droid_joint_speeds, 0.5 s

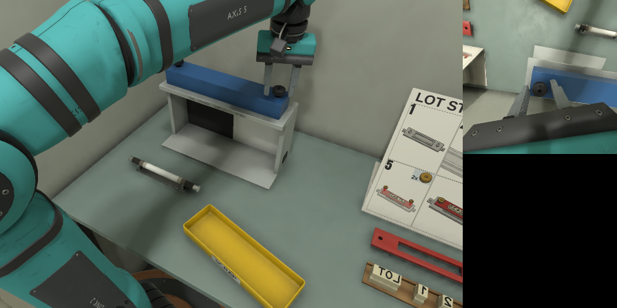R joints 21 -13 103 0 90 -35, 487 -160 249, -1 1 -100, -25 97 1, 42. Camera -112 -262 627, 68 24 -69, 34 -94 2

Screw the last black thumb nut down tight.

[0.00, 0.00, 0.00, -0.01, 0.00, 0.00, 0.72]
